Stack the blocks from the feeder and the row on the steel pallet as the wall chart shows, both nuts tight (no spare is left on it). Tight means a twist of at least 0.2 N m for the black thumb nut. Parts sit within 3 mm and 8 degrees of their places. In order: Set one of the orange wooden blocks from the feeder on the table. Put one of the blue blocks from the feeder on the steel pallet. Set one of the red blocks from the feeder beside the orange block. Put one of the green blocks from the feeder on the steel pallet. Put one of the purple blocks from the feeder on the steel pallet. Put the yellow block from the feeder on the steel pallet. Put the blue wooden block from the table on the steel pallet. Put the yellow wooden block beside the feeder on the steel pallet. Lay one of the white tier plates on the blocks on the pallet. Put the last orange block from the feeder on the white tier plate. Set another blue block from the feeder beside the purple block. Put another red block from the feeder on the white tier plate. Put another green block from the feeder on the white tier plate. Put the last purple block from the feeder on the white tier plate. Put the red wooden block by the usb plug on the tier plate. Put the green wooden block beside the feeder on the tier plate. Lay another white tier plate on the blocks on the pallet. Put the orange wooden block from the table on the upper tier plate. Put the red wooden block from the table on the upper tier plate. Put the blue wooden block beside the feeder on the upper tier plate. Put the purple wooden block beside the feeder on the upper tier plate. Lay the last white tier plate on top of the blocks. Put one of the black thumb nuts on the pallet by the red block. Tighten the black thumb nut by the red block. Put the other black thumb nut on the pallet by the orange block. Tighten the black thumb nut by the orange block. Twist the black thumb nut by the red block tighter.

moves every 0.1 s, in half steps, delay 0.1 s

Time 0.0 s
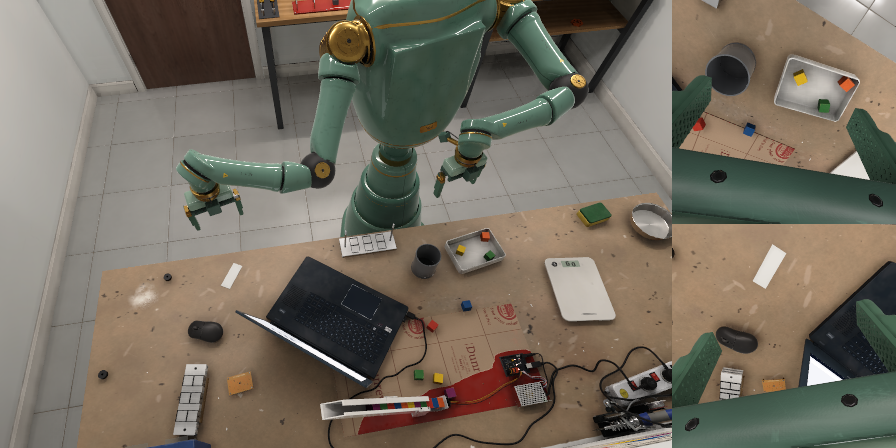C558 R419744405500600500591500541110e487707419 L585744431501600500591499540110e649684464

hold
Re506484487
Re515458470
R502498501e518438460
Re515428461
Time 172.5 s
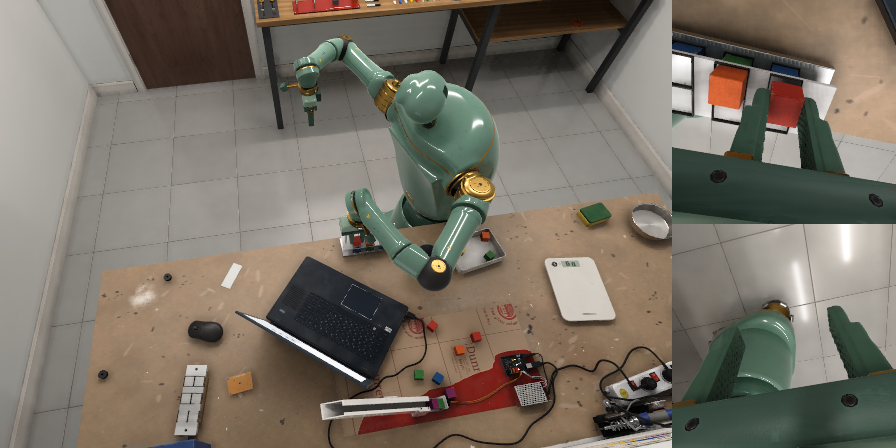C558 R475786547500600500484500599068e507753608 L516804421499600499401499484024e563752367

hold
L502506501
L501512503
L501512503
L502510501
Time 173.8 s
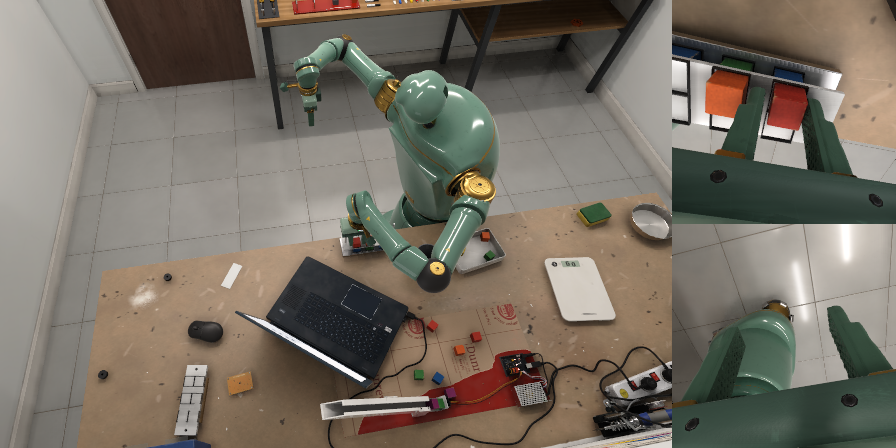C558 R475786547500600500484500599068e507753608 L516807422499600499401499485031e563754367

L499486502
L501462503
L501438503
L502420501
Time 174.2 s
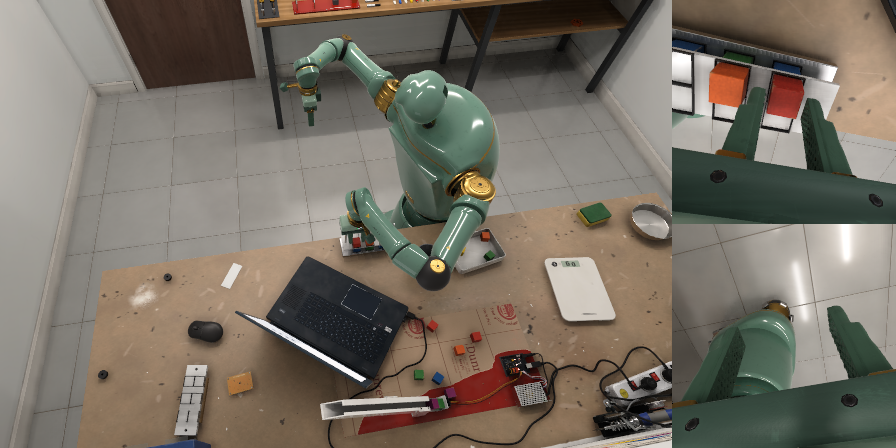C558 R475786547500600500484500599068e507753608 L516802422499600499401499485031e563752367

L505416494502496501500
L512428481504490500500
L524448461508480502500
L540466437512472504500
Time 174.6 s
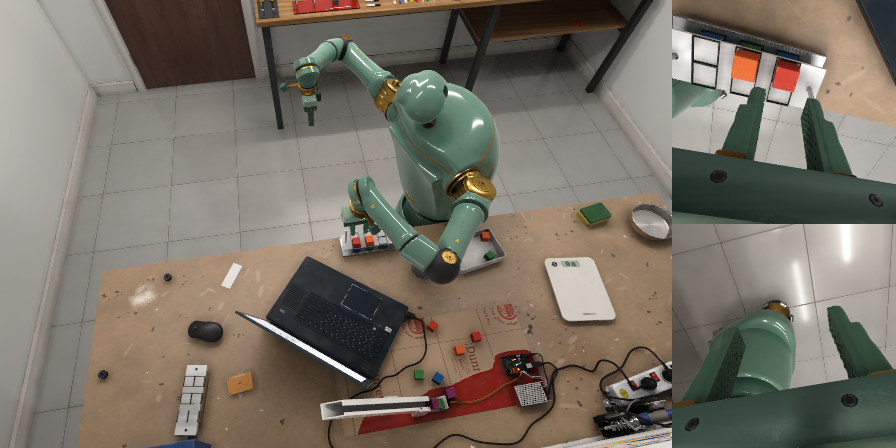C558 R475786547500600500484500599068e507753608 L518787420499600501402499480031e566741367

L551482420513468504500
L554492409514468503500
L554502404513466504515
L555510407513466506500
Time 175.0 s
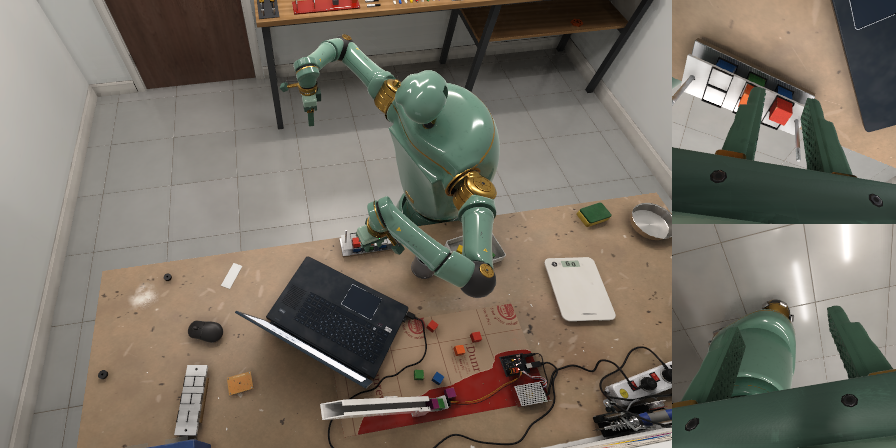C558 R475786547500600500484500599068e507753608 L528783402494599511409499458031e587743358

L555512407513466506500
L552510408511466505500
L551510407510466507500
L551510407509466509500
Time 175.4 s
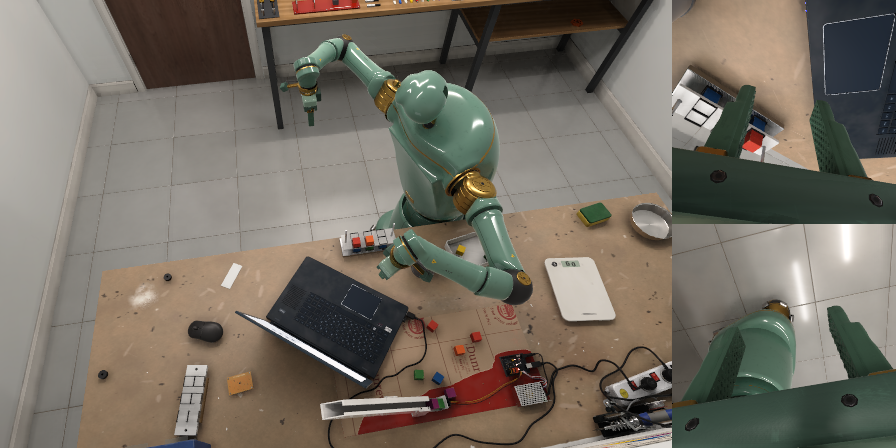C558 R475786547500600500484500599068e507753608 L539785383485597517423499436046e613750356

L552512408509466509500
L553512406508466511500
L552508405508466511500
L550506404507466512500
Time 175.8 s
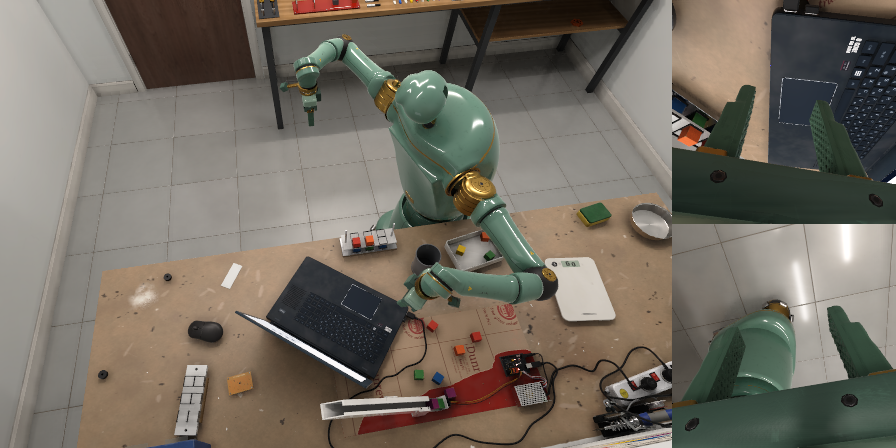C558 R475786547500600500484500599068e507753608 L550788363473594519441499419046e632755361

L550506404507466512500
L549508406505466512500
L549508406505466513500e535512520
L551510402503466513500e526514515
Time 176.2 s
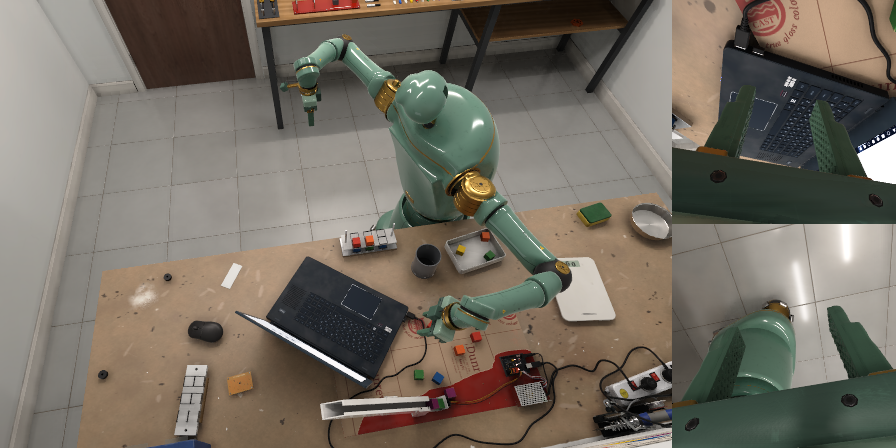C558 R475786547500600500484500599068e507753608 L561789342460590516463500407046e644756366

L553508401503466513500e523512516
L552508403502466514500e515506510
L551510402502464514500e512508508
L545514400500464513500
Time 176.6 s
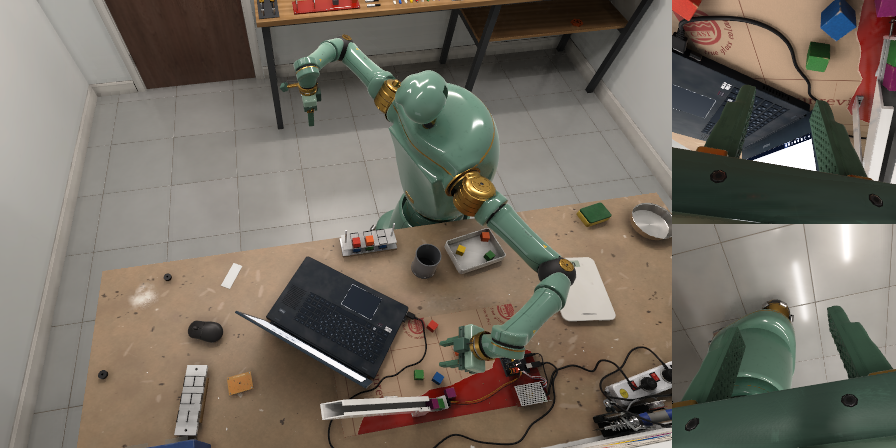C558 R475786547500600500484500599068e507753608 L572791321448585507487500401046e648759370

L535520401498468513500
L523528409498470513500
L504536428497474510500
L481544457496484507500
